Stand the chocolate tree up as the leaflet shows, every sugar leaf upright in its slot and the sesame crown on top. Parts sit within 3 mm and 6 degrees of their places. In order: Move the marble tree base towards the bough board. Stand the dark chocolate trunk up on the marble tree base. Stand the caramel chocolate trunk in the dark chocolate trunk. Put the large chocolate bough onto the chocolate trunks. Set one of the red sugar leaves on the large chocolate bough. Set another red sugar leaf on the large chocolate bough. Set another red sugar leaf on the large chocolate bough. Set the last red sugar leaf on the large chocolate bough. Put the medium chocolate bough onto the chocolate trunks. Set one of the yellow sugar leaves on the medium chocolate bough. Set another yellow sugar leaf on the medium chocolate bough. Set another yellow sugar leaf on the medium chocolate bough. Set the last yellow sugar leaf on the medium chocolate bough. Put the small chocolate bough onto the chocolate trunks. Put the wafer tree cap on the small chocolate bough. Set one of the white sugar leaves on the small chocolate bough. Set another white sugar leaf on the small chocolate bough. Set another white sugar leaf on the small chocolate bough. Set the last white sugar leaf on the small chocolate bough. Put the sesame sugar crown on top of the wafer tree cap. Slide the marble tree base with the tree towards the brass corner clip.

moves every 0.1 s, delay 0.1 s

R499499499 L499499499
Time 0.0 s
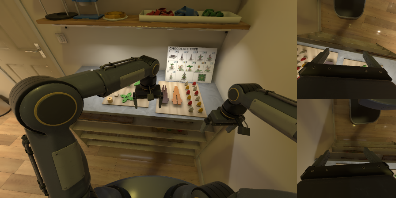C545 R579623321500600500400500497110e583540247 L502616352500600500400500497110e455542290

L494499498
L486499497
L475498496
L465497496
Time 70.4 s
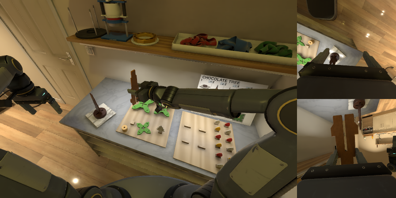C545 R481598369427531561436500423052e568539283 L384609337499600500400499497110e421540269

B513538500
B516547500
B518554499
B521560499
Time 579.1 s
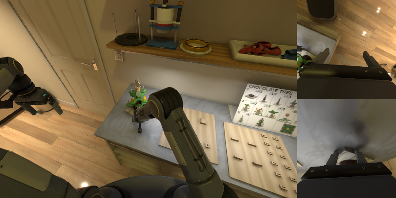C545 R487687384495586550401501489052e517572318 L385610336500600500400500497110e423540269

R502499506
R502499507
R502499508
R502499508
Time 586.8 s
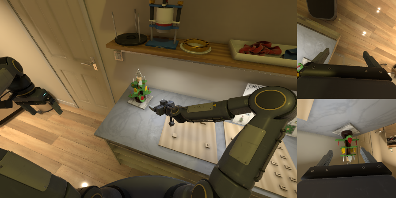C545 R515644383456550575414501449089e593565308 L384610336500600500400500497110e422540268

hold
hold
hold
hold
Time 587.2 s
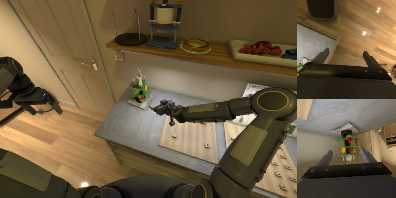C545 R515643383456550575414500449089e594565308 L384610336500600500400500497110e422540268

hold
hold
hold
hold
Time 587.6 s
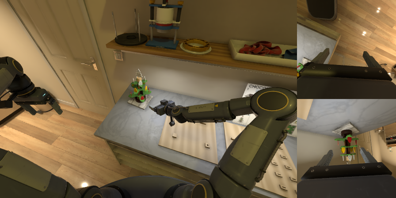C545 R515644383456550575414500449089e594565308 L384610336500600500400500497110e422540268

hold
hold
hold
hold
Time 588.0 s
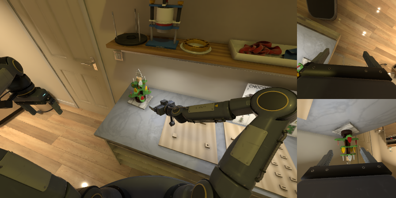C545 R515644383456550575414500449089e594565308 L384610336500600500400500497110e422540268

done
